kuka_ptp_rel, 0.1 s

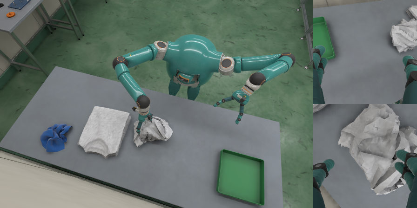R joints 120 65 -84 91 -82 81 67, 588 -184 168, 17 3 -98, -95 26 -16, 105, tips 0 -62 146, 12 60 147, -12 60 147. L joints 91 122 -40 132 -65 53 -64, 439 268 320, 61 -35 -71, -39 -91 12, 126, tips 0 75 145, 12 -74 147, -12 -74 147. Torso joints 406. Base. Camera 961 -3 1218, -45 -13 -88, -28 96 1

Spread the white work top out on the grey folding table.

R: PTP_REL {A1 -1.20, A2 -0.31, A3 -0.13, A4 0.01, A5 -0.66, A6 -1.38, A7 0.15}
R: GRIP(89.0)
R: SET_thumb({thumb_x 0.0, thumb_y 1.3, thumb_z -0.3})
R: SET_index({index_x 0.0, index_y -2.6, index_z -0.2})
R: SET_middle({middle_x 0.0, middle_y -2.6, middle_z -0.2})
